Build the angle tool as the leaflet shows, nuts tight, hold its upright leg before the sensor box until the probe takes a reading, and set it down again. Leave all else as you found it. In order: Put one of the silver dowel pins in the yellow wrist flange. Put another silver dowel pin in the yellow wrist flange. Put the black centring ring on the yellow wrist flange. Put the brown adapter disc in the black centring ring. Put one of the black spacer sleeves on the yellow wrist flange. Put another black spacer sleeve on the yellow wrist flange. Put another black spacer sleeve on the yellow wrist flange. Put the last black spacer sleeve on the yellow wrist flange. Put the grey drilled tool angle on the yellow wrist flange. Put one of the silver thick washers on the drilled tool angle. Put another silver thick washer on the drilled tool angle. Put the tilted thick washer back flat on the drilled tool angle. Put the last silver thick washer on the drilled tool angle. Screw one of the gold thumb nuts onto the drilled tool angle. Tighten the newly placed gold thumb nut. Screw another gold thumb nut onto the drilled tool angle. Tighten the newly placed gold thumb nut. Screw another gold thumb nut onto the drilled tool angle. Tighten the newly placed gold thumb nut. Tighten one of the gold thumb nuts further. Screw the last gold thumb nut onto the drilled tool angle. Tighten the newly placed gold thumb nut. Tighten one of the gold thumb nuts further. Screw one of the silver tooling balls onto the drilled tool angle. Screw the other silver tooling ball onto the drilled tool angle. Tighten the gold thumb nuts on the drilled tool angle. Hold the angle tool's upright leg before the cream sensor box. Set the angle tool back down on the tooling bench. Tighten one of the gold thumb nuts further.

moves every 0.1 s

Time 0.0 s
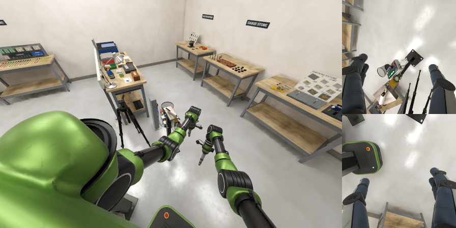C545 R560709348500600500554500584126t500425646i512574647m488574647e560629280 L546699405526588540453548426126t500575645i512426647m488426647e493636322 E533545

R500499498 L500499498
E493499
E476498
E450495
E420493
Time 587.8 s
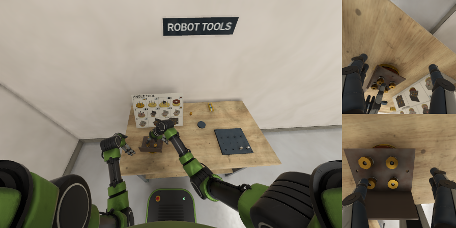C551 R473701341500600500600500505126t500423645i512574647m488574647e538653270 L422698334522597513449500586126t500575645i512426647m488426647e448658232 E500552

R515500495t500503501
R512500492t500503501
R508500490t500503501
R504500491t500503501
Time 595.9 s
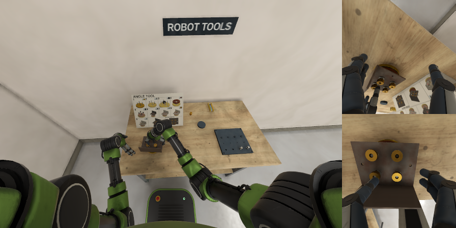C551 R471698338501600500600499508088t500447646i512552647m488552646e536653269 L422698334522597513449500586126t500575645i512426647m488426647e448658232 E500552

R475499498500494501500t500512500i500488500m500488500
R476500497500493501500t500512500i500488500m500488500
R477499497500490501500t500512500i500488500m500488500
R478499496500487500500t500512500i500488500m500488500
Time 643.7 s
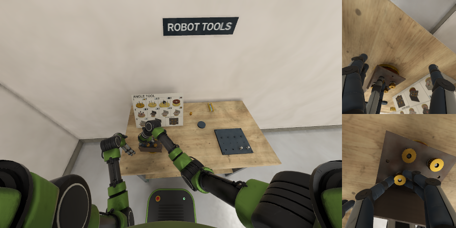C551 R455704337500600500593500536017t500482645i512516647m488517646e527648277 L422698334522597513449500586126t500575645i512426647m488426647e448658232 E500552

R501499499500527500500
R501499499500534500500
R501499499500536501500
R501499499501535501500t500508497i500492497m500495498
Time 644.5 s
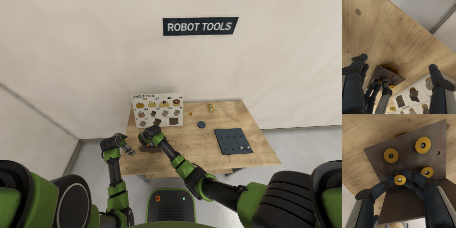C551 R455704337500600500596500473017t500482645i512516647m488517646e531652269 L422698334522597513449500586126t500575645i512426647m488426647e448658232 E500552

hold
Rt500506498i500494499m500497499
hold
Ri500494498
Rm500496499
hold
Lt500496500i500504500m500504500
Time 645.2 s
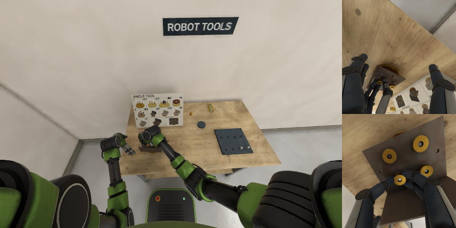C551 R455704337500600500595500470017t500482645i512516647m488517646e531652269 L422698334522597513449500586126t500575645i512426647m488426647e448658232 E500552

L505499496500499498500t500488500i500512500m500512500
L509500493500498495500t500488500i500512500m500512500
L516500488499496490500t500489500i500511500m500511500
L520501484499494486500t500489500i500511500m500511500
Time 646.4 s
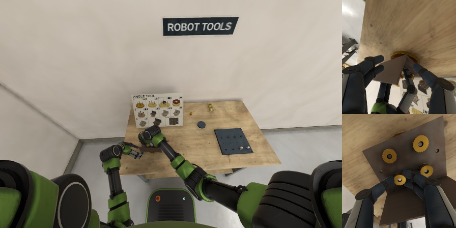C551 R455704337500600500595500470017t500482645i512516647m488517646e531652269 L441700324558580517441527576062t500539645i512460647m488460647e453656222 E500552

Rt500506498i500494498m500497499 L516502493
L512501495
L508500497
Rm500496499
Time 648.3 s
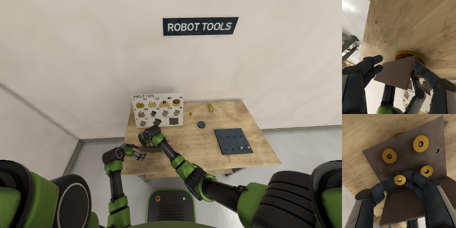C551 R455704337500600500595500470017t500482645i512516647m488517646e531652269 L446701322561577518441529575069t500544645i512458646m488458646e454655218 E500552

L502499496
hold
hold
hold
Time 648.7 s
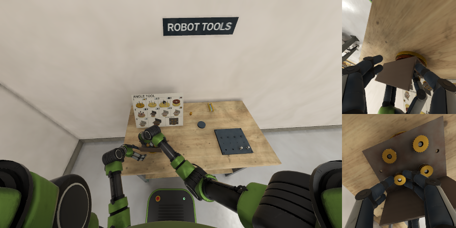C551 R455703337500600500595500470018t500482646i512517647m488517646e531652269 L446701321561577518441529575069t500544645i512458646m488458647e454655217 E500552

Rt500505499i500496499m500497499
Rt500502500i500499500m500499500
Rt500499500i500501500m500501500
Rt500498500i500502500m500502500
Rt500497500i500503500m500504500
Rt500496500i500504500m500505500
Rt500496499i500506499
Rm500503500
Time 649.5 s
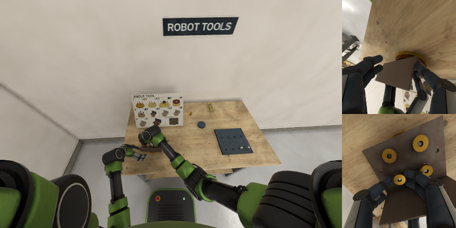C551 R455704337500600499595500470027t500477645i512521647m488522646e531652269 L446701321561577518441529575069t500544645i512458646m488458646e454655217 E500552

Rt500498500
Ri500501500
R501499499501499500500
R500500499501494500500
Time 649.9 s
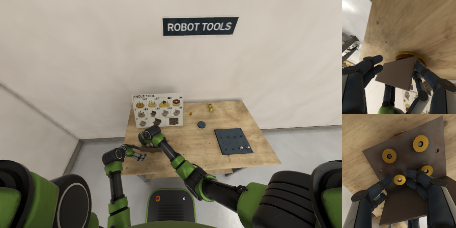C551 R455703337500600500595500470032t500475645i512524646m488523646e531652269 L446701321561577518441529575069t500544645i512458646m488458647e454655217 E500552

R500500499500488500500
R500500499500478500500
R501500498500469500500
R502500498500462500500
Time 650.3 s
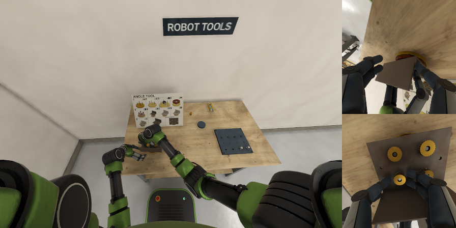C551 R455704337501600500600499494032t500475645i512524646m488523646e530651271 L446701321561577518441529575069t500544645i512458646m488458646e454655217 E500552

R501499498500461501500
R501498499499466501500
R500498499499473501500
R501498499500483500500
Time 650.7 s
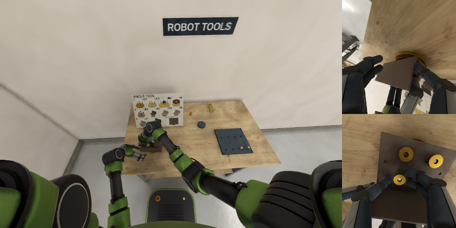C551 R455704337500600500595500530032t500475645i512524646m488523646e528649275 L446701321561577518441529575069t500544645i512458646m488458646e454655217 E500552

hold
R501499499500497500500
hold
hold
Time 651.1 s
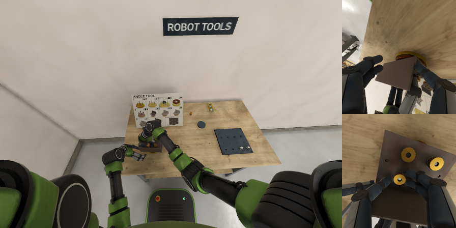C551 R455704337500600500594500534032t500475645i512524646m488523646e527648276 L446700321561577518441529575069t500544645i512458646m488458646e454655217 E500552

hold
Rt500505500i500495500m500495500
hold
Rt500505500i500495500
Rt500505500i500495500m500495500
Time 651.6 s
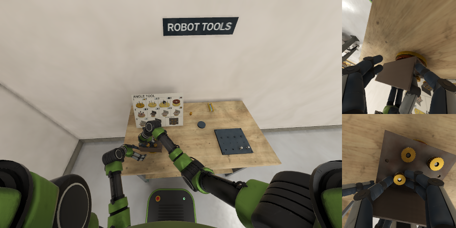C551 R455704337500600500594500534023t500480645i512520646m488519646e527648276 L446701321561577518441529575069t500544645i512458646m488458646e454655217 E500552

Rt500505500i500495500m500495500
Rt500500499i500495500
Rt500502500i500499500m500499500
Rt500508497i500495498m500495498
R500500499500502500500t500515494i500490496m500491496
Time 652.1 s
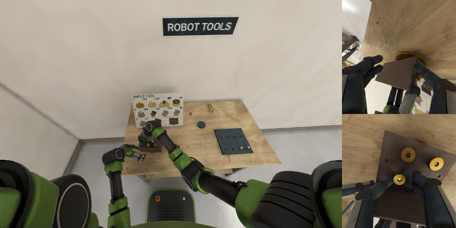C551 R455704337500600500594500534017t500482645i512517647m488516646e527648276 L446701321561577518441529575069t500544645i512458646m488458646e454655217 E500552

R501500499500506500500t500518492i500487495m500488495
R501499499500512500500
R501499500500519500500i500487495
R501498501500525500500
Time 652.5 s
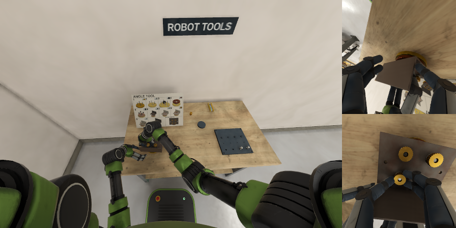C551 R455704337500600500598500521016t500483645i512517646m488515646e528649275 L446701321561577518441529575069t500544645i512458646m488458646e454655217 E500552

R501498501500531500500
R501498501501534500500
R501498501501533500500
R501498501501528501500
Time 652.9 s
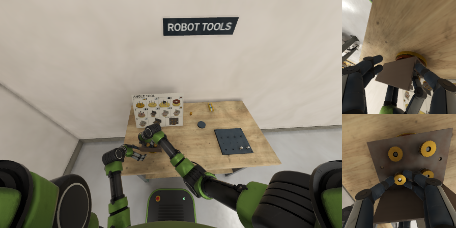C551 R455704337501600499599499486016t500483645i512516646m488515646e530651271 L446700321561577518441529575069t500544645i512458646m488458646e454655218 E500552

R501499501501522501500
R501499501501515501500
hold
hold
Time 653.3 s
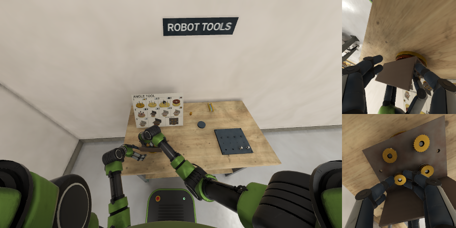C551 R455704338500600500596500470016t500483645i512516646m488515646e531652269 L446700321561577518441529575070t500544645i512458646m488458646e454655218 E500552

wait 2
R502498501500500500500t500512496i500490497m500491497
Rt500504499i500497499m500497499
Rt500499500i500501500m500501500
Rt500498500i500502500m500502500
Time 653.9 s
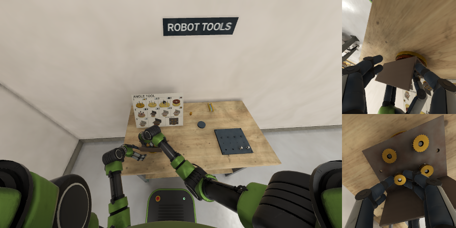C551 R455704338500600499595500470017t500482645i512517647m488516646e531652269 L446701321561577518441529575070t500544645i512458646m488458646e454655218 E500552

Rt500497500i500503500m500503500
Rt500496500i500504500m500504500
Rt500495500i500505500m500506500
hold
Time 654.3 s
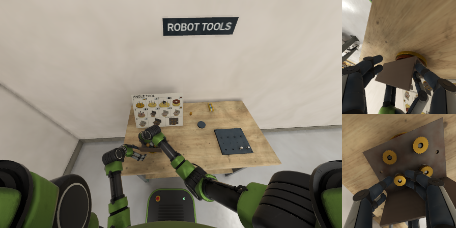C551 R455703338500600500595500470027t500477645i512521647m488521646e531652269 L446701321561577518441529575070t500544645i512458646m488458646e454655217 E500552

Rm500503500
hold
R501500499500499500500
R500500499500494500500
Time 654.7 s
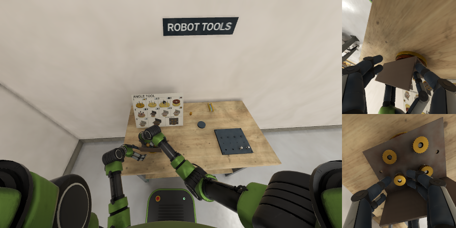C551 R455704338500600500595500470031t500475645i512524647m488524646e531652269 L446700321561577518441529575070t500544645i512458646m488458647e454655217 E500552

R500499499500488500500
R500499498500478500500
R500499498500469500500
R500499498500462500500
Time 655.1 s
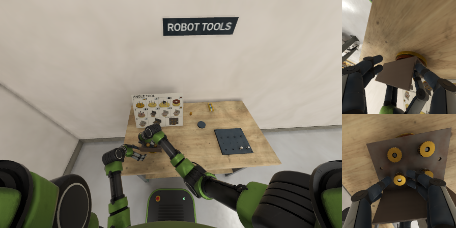C551 R455704338501600500600499494031t500475645i512524647m488524646e530651271 L446701321561577518441529575070t500544645i512458646m488458646e454655217 E500552

R500499498500461501500
R501499498500466501500
R501499498500473501500
R501499499500483500500
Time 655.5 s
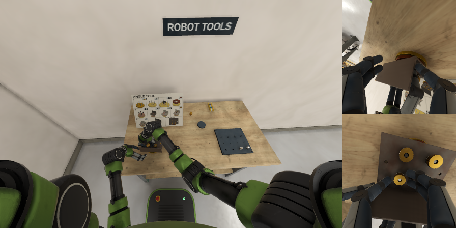C551 R455704337500600500596500527031t500475645i512524647m488524646e528649275 L446701321561577518441529575070t500544645i512458646m488458646e454655217 E500552

hold
hold
hold
hold
Rt500504500i500496500m500496500
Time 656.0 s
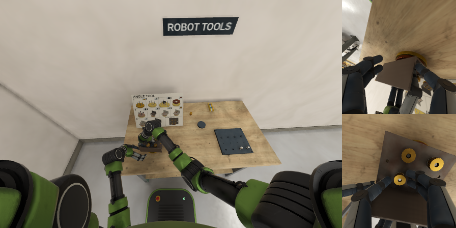C551 R455704337500600500594500534031t500475645i512523647m488524646e527648277 L446701321561577518441529575070t500544645i512458646m488458646e454655217 E500552

Ri500495500m500495500
Rt500504500i500495500
Rt500504500i500495500m500495500
Rt500504500i500495500m500495500
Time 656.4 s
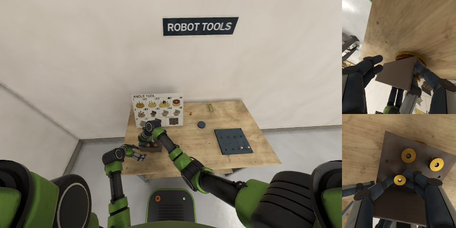C551 R455704337500600500594500534020t500481645i512518647m488518647e527648277 L446701321561577518441529575070t500544645i512458646m488458646e454655217 E500552

Rt500504500i500495500m500495500
Rt500503499i500497499m500498499
Rt500510496i500492497m500492497
R500499499500501500500t500518492i500486494m500486494
R501499499500504500500t500520491i500484493m500484494
R501499499500509500500i500484493m500484494
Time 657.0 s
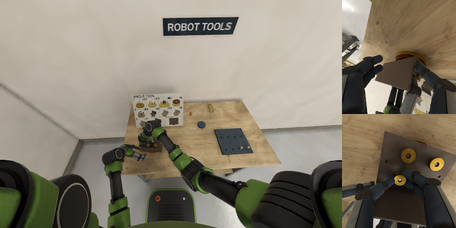C551 R455704337500600500595500532015t500483644i512515646m488516646e527648276 L446701321561577518441529575070t500544645i512458646m488458646e454655217 E500552

R501498499500515500500
R501498500500522500500
R501498500500528500500
R501498500501533501500
